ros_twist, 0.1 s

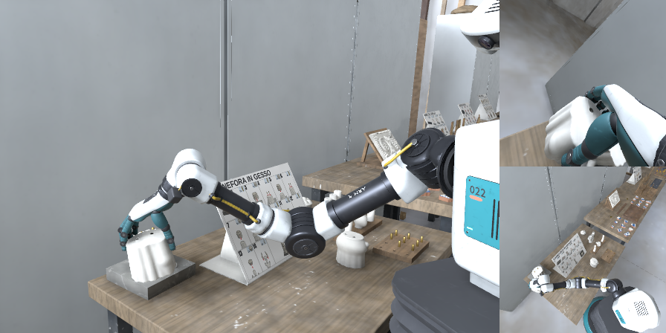R 581 -496 179, -3 -10 -99, 94 -35 1, 96, tips 16 -13 122, 22 99 124, 4 97 126, -12 90 122, -28 86 109. Base. Camera 679 437 585, -35 -91 -22, -93 36 1

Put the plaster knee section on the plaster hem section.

twist: {linear: {x: 0.085, y: -0.180, z: 0.114}, angular: {x: 0.17, y: -0.10, z: 0.52}}
gripper: {position: 0.081}
thumb: {thumb_x: 0.000, thumb_y: 0.000, thumb_z: 0.000}
index: {index_x: 0.000, index_y: 0.000, index_z: 0.000}
middle: {middle_x: 0.000, middle_y: 0.000, middle_z: 0.000}
ring: {ring_x: 0.000, ring_y: 0.000, ring_z: 0.000}
little: {little_x: 0.000, little_y: 0.000, little_z: 0.000}
cmd_vel: {linear: {x: 0.000, y: 0.000}, angular: {z: 0.00}}
